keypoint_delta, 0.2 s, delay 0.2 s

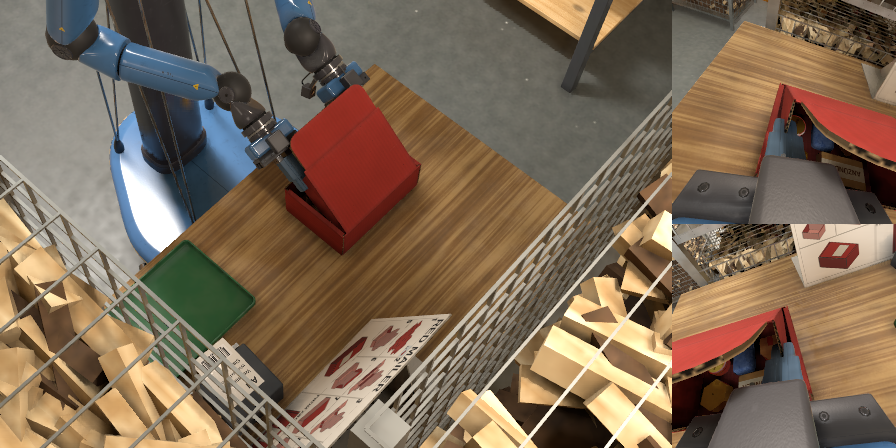R -1 1604 975, 63 49 -61, -73 9 -68, 2. L 137 1604 1118, 65 49 -58, -63 -9 -77, 2. Base. Camera 2503, 3 87 48, 100 -4 0

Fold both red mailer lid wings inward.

R498507502497496494503495500 L499508505505494500499494493 B500500500
